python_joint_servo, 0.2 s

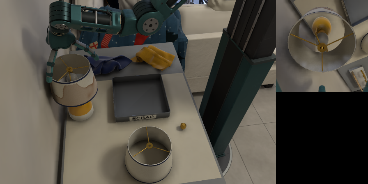R joints 0 41 68 -36 -92 -118, 613 -62 303, 0 1 -100, -37 93 1, 148, tips 0 -108 135, 94 54 138, -94 54 138. Torso joints 844. Base. Camera 544 673 921, -18 -64 -75, -96 27 0
arm.servo_j([-0.005, 0.708, 1.196, -0.635, -1.601, -2.068])
arm.gripper.move(0.148)
arm.move_thumb(0.000, -0.108, 0.135)
arm.move_index(0.094, 0.054, 0.138)
arm.move_middle(-0.094, 0.054, 0.138)
torso.move(0.844)
base.move(0.000, 0.000, 0.000)

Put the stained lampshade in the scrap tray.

arm.servo_j([-0.007, 0.694, 1.139, -0.636, -1.546, -2.025])
arm.move_index(0.095, 0.055, 0.137)
arm.move_middle(-0.095, 0.055, 0.137)
